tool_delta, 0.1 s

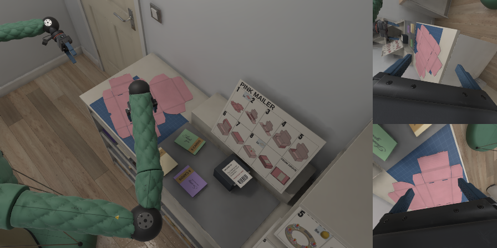R -201 1071 775, -7 99 16, -90 0 -43, 110. L -615 1092 1176, 57 53 -62, -36 85 39, 110. Base. Camera 1253, 0 83 56, 100 0 0

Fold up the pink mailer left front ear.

R502500511500500500490 L500501498501500501460 B500500500
